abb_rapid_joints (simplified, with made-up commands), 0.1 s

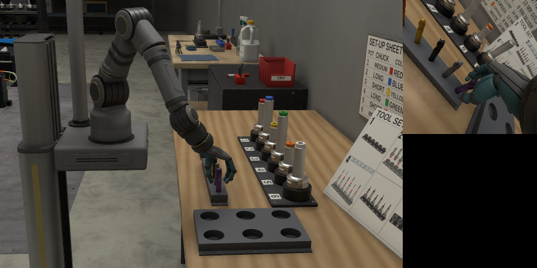R joints 55 27 5 118 66 32 -117, 384 -247 67, 0 0 -100, 99 14 0, 30, tips 13 19 104, 20 61 105, 5 61 105. Torso joints 573. Base. Camera 211 -1543 616, 9 95 -30, 100 -9 2
MoveAbsJ [55.4,27.2,4.6,118.4,66.4,32.2,-117.2], v10, fine, tool0;
g_MoveTo 30.2;
Set_thumb [13.0,18.6,104.4];
Set_index [19.6,61.3,105.1];
Set_middle [5.3,61.5,105.0];
Set_torso [573.4];
Set_base [0.0,0.0,0.0];

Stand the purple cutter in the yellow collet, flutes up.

MoveAbsJ [56.1,28.8,5.3,118.4,68.3,31.3,-119.8], v80, fine, tool0;
g_MoveTo 27.4;
Set_thumb [13.0,21.6,104.4];
Set_index [19.6,59.3,105.1];
Set_middle [5.3,59.5,105.0];
